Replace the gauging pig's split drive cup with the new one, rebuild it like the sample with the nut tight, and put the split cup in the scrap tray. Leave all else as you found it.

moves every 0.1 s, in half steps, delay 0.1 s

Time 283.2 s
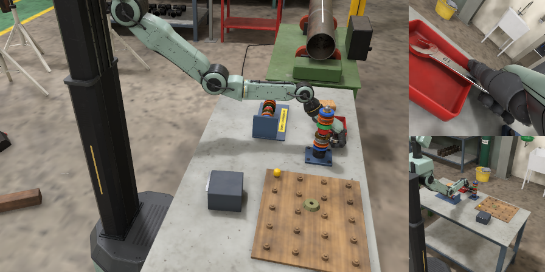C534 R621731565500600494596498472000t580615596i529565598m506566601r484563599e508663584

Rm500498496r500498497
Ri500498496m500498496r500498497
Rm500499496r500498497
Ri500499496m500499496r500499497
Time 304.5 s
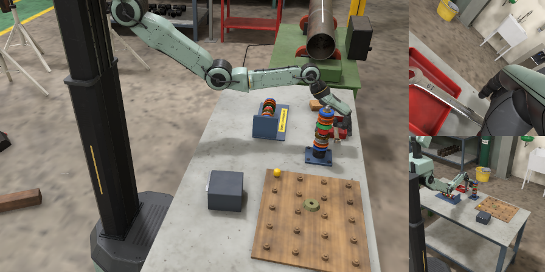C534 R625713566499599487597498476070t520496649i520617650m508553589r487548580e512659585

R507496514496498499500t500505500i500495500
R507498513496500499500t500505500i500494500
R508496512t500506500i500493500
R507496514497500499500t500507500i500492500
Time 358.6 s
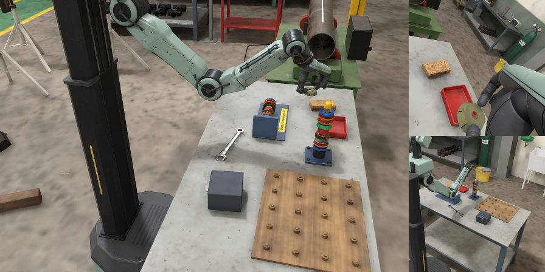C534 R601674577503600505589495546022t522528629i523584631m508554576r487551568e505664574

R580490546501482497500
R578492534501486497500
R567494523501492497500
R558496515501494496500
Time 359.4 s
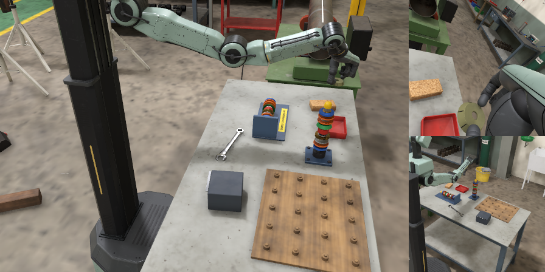C534 R630671590501600506579496561022t522528629i523584631m508554576r487551568e525633578

R523500500
hold
R501500497
hold
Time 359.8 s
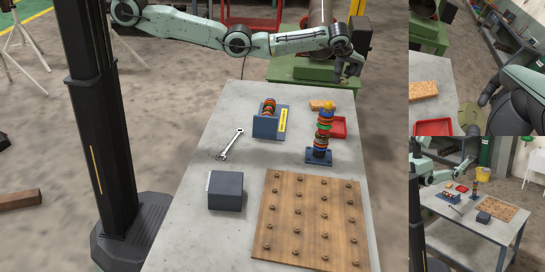C534 R634671590502600506578494562022t522528629i523584631m508554576r487551568e529623579

hold
hold
hold
R499500498
hold
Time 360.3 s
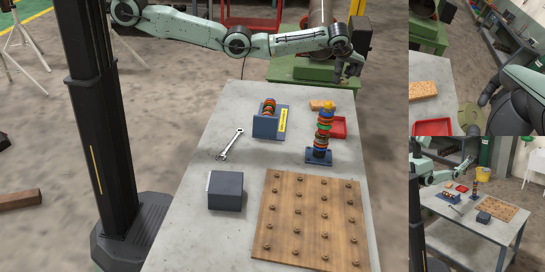C534 R634671590503600506578494562022t522528629i523584631m508554576r487551568e528624578

hold
hold
R500502500
R500510500e500506500
R500522500e500520500
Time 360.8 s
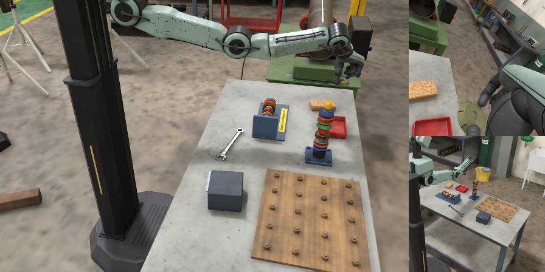C534 R634672590503600506578494562022t522528629i523584631m508554576r487551568e528624578

R500534500e500532500
R500544500e500538500
R500544500e500536500
R500536500e500534500
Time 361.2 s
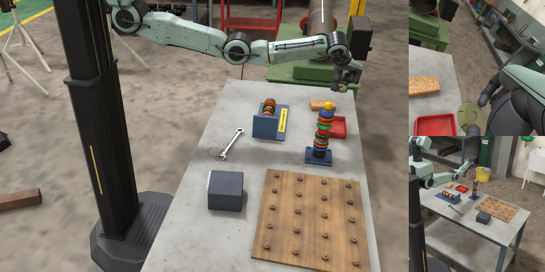C534 R634680590503600506578494562022t522528629i523584631m508554576r487551568e528630578

R500532500e500534500
R500532500e500534500
R500532500e500536500
R500536500e500538500
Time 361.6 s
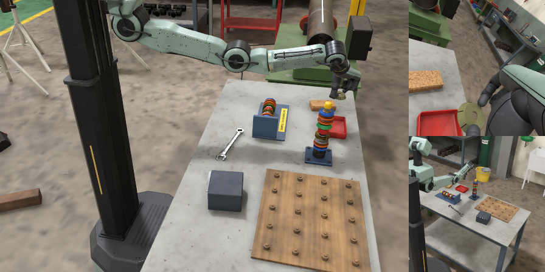C534 R634688590503600506578494562022t522528629i523584631m508554576r487551568e528638578

R500536500e500538500
R500538500e500538500
R500540500e500538500
R499538498e500538500
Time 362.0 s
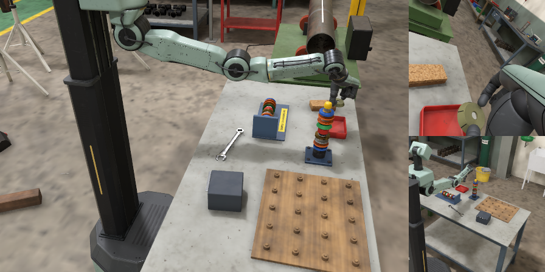C534 R634698590503600506578494562022t522528629i523584631m508554576r487551568e528648578

R499536498e500538500
R500534500e500538500
R500540500e501540502
R500540500e501540502
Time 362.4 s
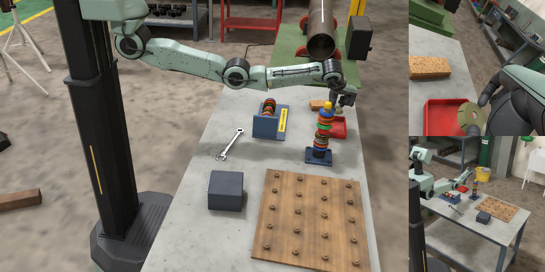C534 R634705590503600506578494562022t522528629i523584631m508554576r487551568e528655578

R500538500e500540500
R500534500e501540502
R498526501e501536502
R500514500e501522502
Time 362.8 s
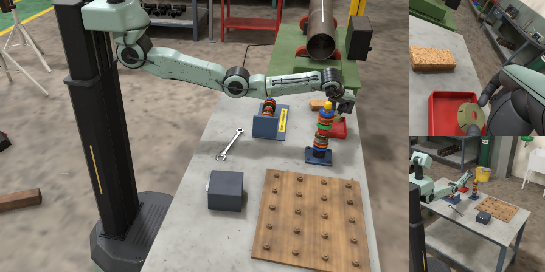C534 R634713590503600506578494562022t522528629i523584631m508554576r487551568e528664578

hold
hold
hold
hold
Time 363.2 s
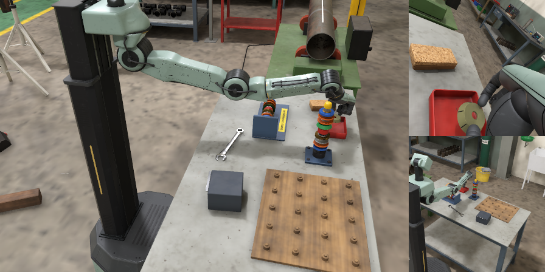C534 R634714590503600506578494562022t522528629i523584631m508554576r487551568e529666578

R496518501496500499500
R494532502490502497500
R497542503
R501542502497500499500
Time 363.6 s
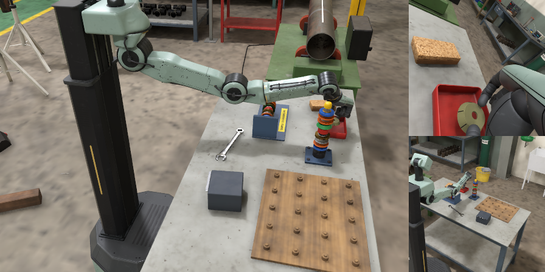C534 R633719590504600502579495561022t522528629i523584631m508554576r487551568e527671580

R500536500
R498526501
R498514501
Rt501507498i501493497
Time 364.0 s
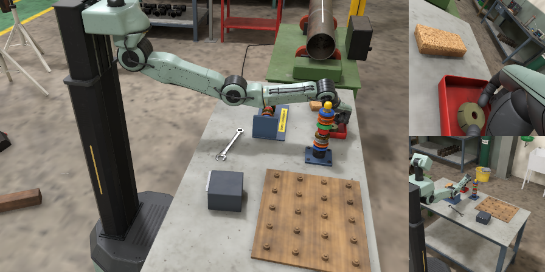C534 R633726590504600502579495562022t523528629i523584631m508554576r487551568e526674580

Rt500502499i500498499
Rt500499500i500501500
hold
Rt500498500i500502500
hold
Rt500497500i500504500
Rt499496500i499505500m500499505r500499504
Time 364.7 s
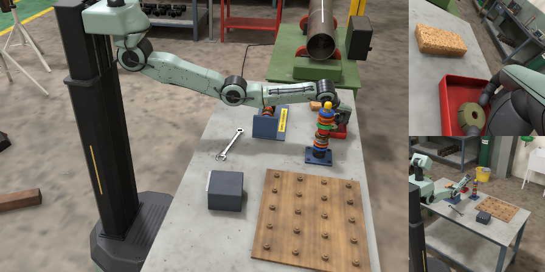C534 R633726590504600502579496562025t523526629i523586631m508554576r487551568e526674580

Rm500498508r500499506
Ri499501500m500498509r500499506
Rm500500507r500499506
Rm500501506r500498505
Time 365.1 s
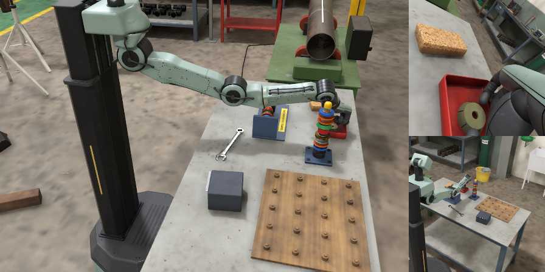C534 R633726590504600502579496562030t522522629i522590631m508552583r487550573e526674580

Rr500499504
Rr500499503
Rm500500501
hold
hold
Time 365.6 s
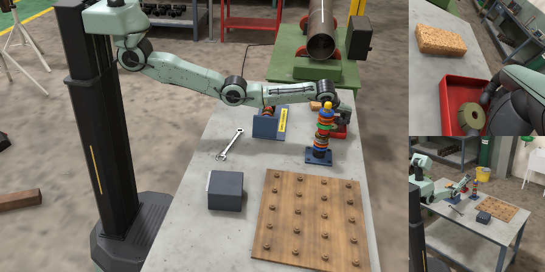C534 R633726590504600502579496562030t522522629i522590631m508553589r487548580e526674580

R500480500
R501458502t500500501i500501501
R499442503
R497438503t499498503i499502503
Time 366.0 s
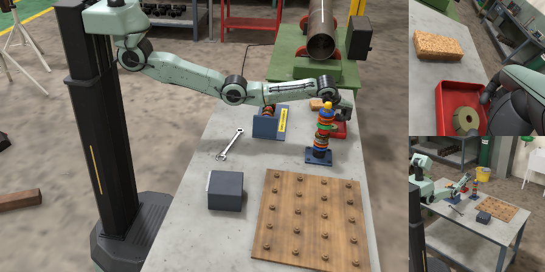C534 R633720590505600502579495562030t522522630i522590631m508553589r487548580e527673580

R496440506t497496507i498505508
R495446510t499498503i499501502
R493452511t499497506i499503505
R493456511t500498503i500500501
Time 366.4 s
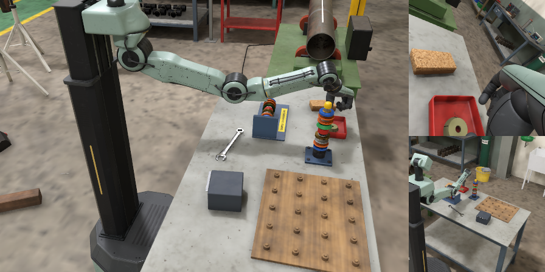C534 R632707592505600502579495562035t520519635i520593636m508553589r487548580e527671581

R493456511t498495507i499504507
R493456511t500498505i500501501
R493456511t500498505i500503506
R493456511t501499502i500501502
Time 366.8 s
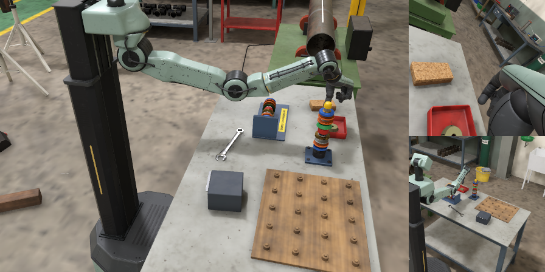C534 R631698594505600502579495562041t519515642i520597641m508553589r487548580e528669582

R493456511t501497504i500504507
R493464511t500495504i500506505
R498478505t499492504i500509504
Rt500490502i500510501
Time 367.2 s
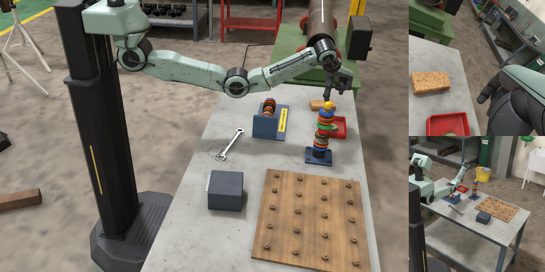C534 R630689597505600502579495562049t520510647i519604649m508553589r487548580e529666583

R500500500t503489501i500509500
Rt502493500i500505500
Rt499496500
Rt498499500
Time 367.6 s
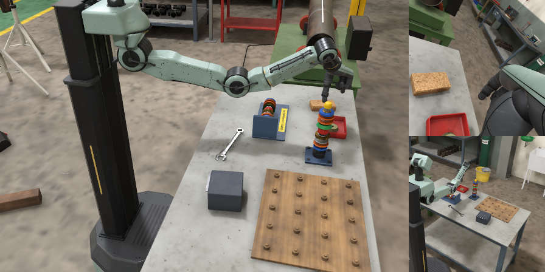C534 R630689597504600502579496562065t521499648i519614650m508553589r487548580e529666583

hold
hold
R499498503
hold
R500500500
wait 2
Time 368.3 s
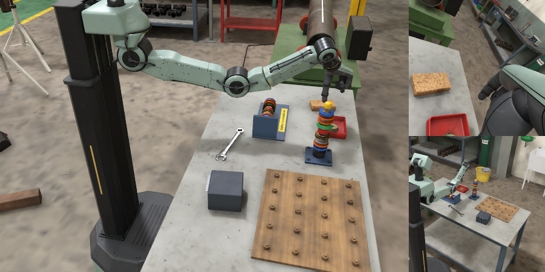C534 R629689597504600502579496562066t520498649i519613650m508553589r487548580e529666583

hold
hold
hold
hold
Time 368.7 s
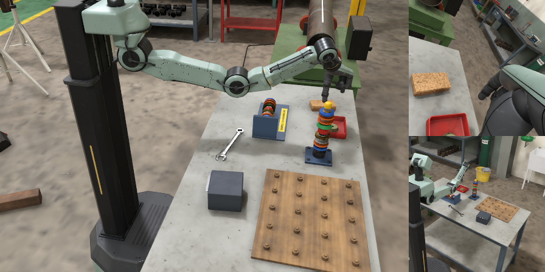C534 R630689597504600502579496562066t520498649i519613650m508553589r487548580e529666583

hold
hold
hold
hold
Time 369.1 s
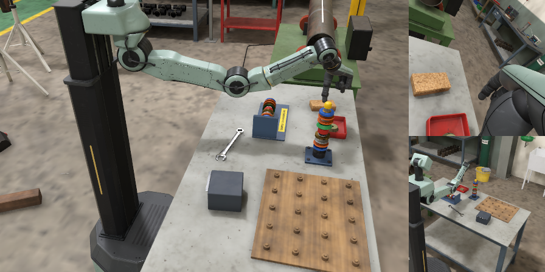C534 R630689597504600502579496562066t520498649i519613650m508553589r487548580e529666583

done
